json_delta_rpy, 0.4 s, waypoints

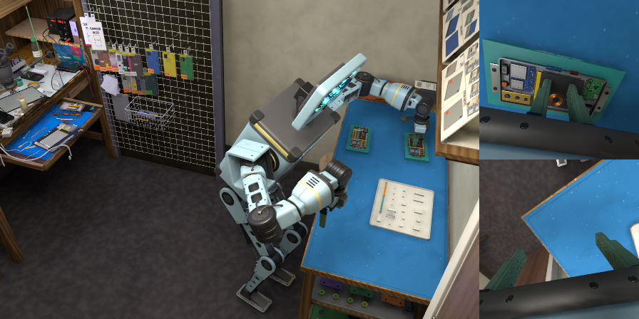R 388 -214 1057, 0 0 -100, 0 100 0, 110. L 410 625 889, 1 0 -100, -42 91 0, 26. Base. Camera 850 -1358 2329, -47 60 -65, 79 61 0

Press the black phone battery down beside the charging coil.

{"right": {"position": {"x": 1.2, "y": 1.5, "z": 0.1}, "rotation": {"roll": -0.1, "pitch": 0.1, "yaw": 0.0}}, "left": {"position": {"x": 0.7, "y": -0.7, "z": -3.0}, "rotation": {"roll": -0.1, "pitch": 0.5, "yaw": -0.1}}, "base": {"forward": 0.1, "left": -0.1, "turn_left": 0.0}}
